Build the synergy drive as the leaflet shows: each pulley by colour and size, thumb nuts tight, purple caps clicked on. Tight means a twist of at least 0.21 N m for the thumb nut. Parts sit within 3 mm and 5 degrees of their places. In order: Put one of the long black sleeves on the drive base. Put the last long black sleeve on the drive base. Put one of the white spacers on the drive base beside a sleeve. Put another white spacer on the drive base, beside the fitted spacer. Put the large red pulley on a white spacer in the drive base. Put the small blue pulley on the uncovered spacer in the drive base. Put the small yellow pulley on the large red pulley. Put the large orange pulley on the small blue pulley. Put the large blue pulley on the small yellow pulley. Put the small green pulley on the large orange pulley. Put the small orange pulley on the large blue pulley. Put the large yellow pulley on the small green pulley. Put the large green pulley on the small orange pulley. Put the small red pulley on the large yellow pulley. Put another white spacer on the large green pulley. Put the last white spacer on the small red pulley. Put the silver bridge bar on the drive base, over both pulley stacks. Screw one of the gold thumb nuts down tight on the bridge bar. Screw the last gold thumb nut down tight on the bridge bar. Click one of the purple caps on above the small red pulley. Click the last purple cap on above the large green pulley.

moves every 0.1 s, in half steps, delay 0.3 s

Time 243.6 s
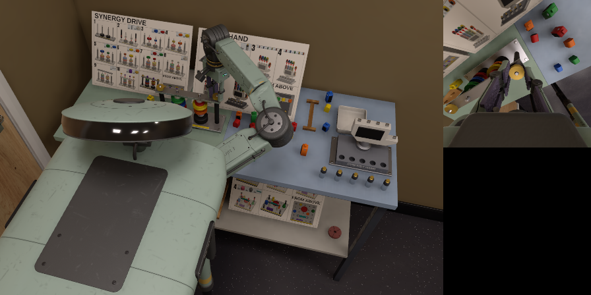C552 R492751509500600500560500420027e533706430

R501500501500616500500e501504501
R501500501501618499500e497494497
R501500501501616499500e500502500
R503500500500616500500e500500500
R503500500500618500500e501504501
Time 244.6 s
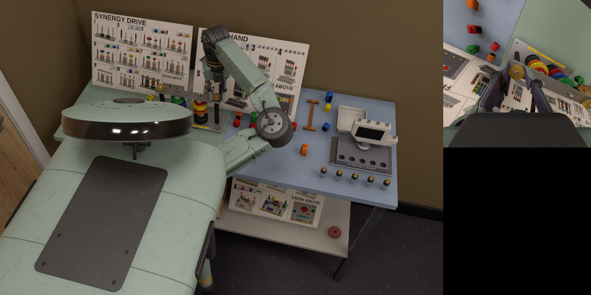C552 R492751509500600500401500488027e533706430

R504500498500618500500e500502500
R504500498500618500500e500500500
R504500498499618499500e499496499
R504500498499618499500e500500500
R503500497500616500500e499496499
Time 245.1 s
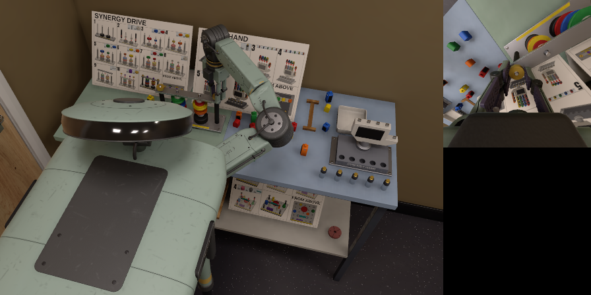C552 R492751509500600500439499579027e534706430

R503500497500618500500
R503500497500610500500e491476492
R501500499499572499500
R501500499499528499500
hold
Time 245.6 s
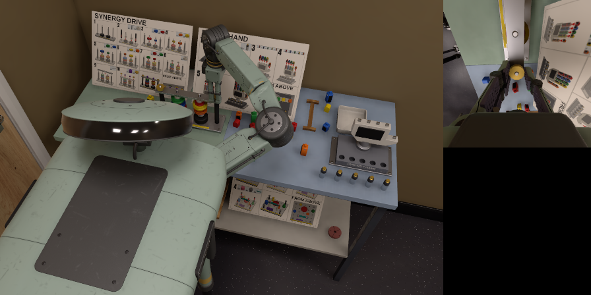C552 R492751509500600501538499593027e533704429

hold
R501500499500494500510
R501500499500484500500
R501500499499462499500
R500500500499436499500e509528514
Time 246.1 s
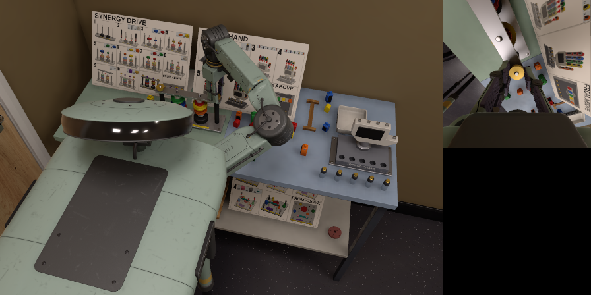C552 R492751509500600501565500576027e532702429

R499500501500410500500
R500500500500394500500
R500500500500384500500
R500500500500384500500
R500502500499382499500e503518508
